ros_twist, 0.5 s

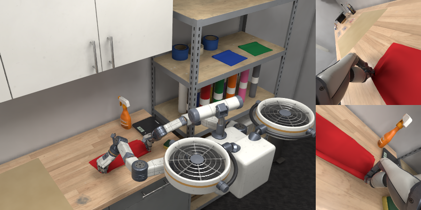R 422 194 940, 1 0 -100, 100 0 1, 0, tips 14 42 125, 18 49 125, 4 50 125, -10 43 56, -22 42 51. L 412 503 937, 1 -1 -100, -24 -97 1, 0, tips 16 -44 124, 27 -48 125, 6 -44 122, -10 -43 56, -22 -42 51. Camera -921 1076 2326, 68 -48 -55, -58 -81 0

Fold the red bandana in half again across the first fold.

right_twist: {linear: {x: -0.006, y: 0.000, z: -0.002}, angular: {x: 0.00, y: 0.02, z: 0.00}}
right_gripper: {position: 0.000}
right_thumb: {thumb_x: -0.003, thumb_y: -0.022, thumb_z: 0.010}
right_index: {index_x: 0.002, index_y: 0.010, index_z: 0.003}
right_middle: {middle_x: 0.001, middle_y: 0.013, middle_z: 0.004}
right_ring: {ring_x: 0.001, ring_y: -0.001, ring_z: 0.004}
right_little: {little_x: 0.000, little_y: 0.000, little_z: 0.000}
left_twist: {linear: {x: -0.007, y: 0.002, z: -0.002}, angular: {x: 0.00, y: 0.00, z: 0.00}}
left_gripper: {position: 0.000}
left_thumb: {thumb_x: -0.001, thumb_y: 0.021, thumb_z: 0.012}
left_index: {index_x: 0.007, index_y: -0.016, index_z: 0.006}
left_middle: {middle_x: 0.003, middle_y: -0.016, middle_z: 0.007}
left_ring: {ring_x: 0.000, ring_y: 0.002, ring_z: 0.004}
left_little: {little_x: -0.001, little_y: 0.002, little_z: 0.002}
